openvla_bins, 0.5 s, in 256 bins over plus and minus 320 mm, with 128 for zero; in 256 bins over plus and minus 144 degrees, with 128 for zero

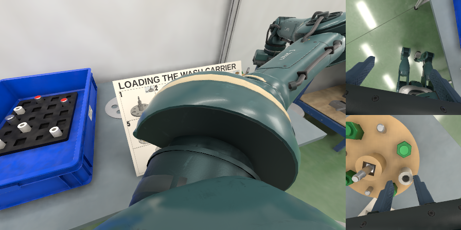R 388 -156 676, 0 73 68, 96 20 -21, 39. L -376 179 -100, 0 74 67, 31 -64 71, 110. Base. Head -72 42. Camera 473, 0 -74 -67

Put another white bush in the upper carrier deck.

112 121 116 128 124 123 108 128 128 128 128 128 128 255 128 128 128 128 128
